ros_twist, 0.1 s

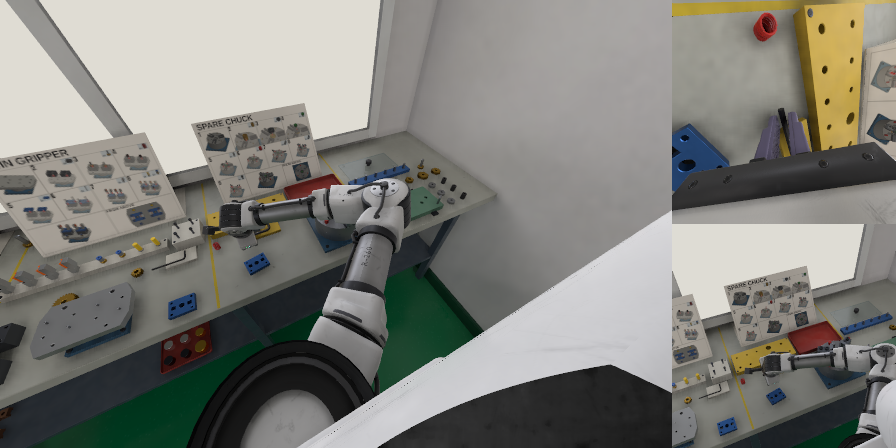R 792 27 875, 50 0 -87, 87 0 50, 14. Base. Head -26 49. Camera 241 -34 1469, 60 -29 -75, -44 -90 0

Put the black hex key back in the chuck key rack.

twist: {linear: {x: -0.025, y: -0.005, z: 0.042}, angular: {x: 0.00, y: 0.00, z: 0.00}}
gripper: {position: 0.019}
cmd_vel: {linear: {x: 0.000, y: 0.000}, angular: {z: 0.00}}
head: {pan: 0.00, tilt: 0.00}
